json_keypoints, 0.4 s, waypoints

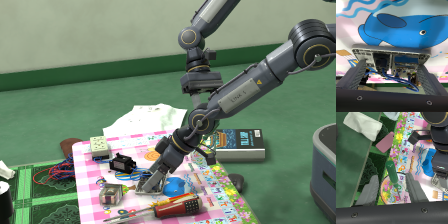R 568 -108 388, -5 61 -79, 95 28 16, 46. L 755 -17 272, 61 -23 -76, 36 93 0, 89. Camera 940 1245 971, -17 -91 -38, -98 21 -5
{"right": {"points": [573.0, -180.3, 483.1, 536.1, -116.9, 382.5, 599.0, -98.4, 393.0]}, "left": {"points": [682.6, 10.5, 363.7, 774.8, 33.6, 272.4, 736.0, -68.2, 272.4]}}

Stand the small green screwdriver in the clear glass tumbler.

{"right": {"points": [572.3, -203.6, 512.2, 529.9, -142.5, 410.0, 605.1, -120.3, 422.9]}, "left": {"points": [681.8, 10.2, 360.2, 773.4, 33.5, 268.4, 734.5, -68.3, 268.5]}}
